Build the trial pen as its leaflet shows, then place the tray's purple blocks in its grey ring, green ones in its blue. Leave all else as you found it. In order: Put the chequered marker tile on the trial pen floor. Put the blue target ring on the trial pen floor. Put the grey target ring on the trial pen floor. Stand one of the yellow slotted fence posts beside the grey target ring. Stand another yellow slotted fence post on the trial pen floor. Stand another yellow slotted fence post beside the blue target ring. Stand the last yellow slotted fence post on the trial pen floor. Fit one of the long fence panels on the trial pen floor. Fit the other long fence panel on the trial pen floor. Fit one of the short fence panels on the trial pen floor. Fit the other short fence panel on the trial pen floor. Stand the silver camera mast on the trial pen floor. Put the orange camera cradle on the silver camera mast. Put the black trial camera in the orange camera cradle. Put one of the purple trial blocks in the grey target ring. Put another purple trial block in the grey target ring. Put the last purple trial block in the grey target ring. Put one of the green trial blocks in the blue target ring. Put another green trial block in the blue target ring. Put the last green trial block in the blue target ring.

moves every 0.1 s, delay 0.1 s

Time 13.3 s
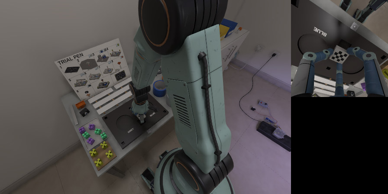C553 R492661331500600499423500437041t500474647i526515647m475514647e511519304

R500515495
R500509499m515494494
hold
hold
R500500500
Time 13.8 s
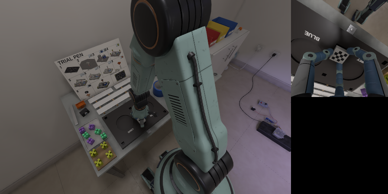C553 R493665330500600499423500437041t500474646i526515647m475514647e509521307

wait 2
R501502500500500501500
R501504500
R501504500
R500504500
R500503500
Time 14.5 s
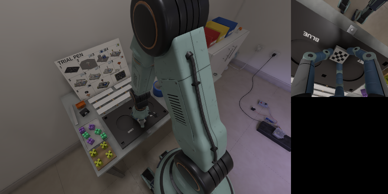C553 R493666330500600499423499437041t500474646i526515647m475514647e508522308

R500503500
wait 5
Rt500505499i492497498m508497498
Rt500499500i499500500m501500500
Rt500498500i502501500m498501500
Rt500496500i503502500m496502500
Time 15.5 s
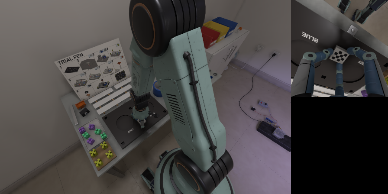C553 R493667330499600499423499437043t500472647i527516647m474515647e508522309

Rt500494500i504503500m496503500
Ri503502500m496503500
Ri500500499
Rm497502499
hold
